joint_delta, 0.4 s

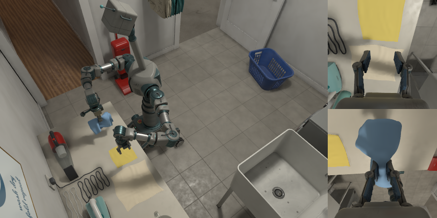R joints 111 -1 -82 80 -81 100 -98, 473 108 931, -1 -1 -100, 0 -100 1, 15. L joints 104 78 -73 110 98 -108 -56, 432 422 925, 0 0 -100, -100 -1 0, 54. Torso joints 205. Base. Camera 596 1156 2310, -32 -51 -80, -85 53 0

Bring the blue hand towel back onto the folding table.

R454448459412453454447493 L500499500501500499501500 B500500500
